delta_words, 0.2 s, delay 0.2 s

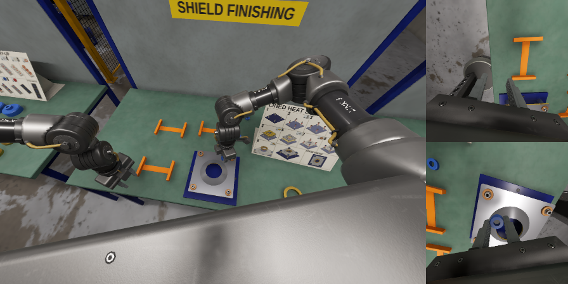R 53 637 314, 0 100 0, 34 0 -94, 29. L -329 582 189, 0 100 0, 42 0 91, 42. Base. Head -10 58. Camera 773, 0 85 53, 100 0 0

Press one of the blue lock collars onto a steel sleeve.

R left 90 up 4 away 41 tipaway 0 close 28 L right 1 B500500500
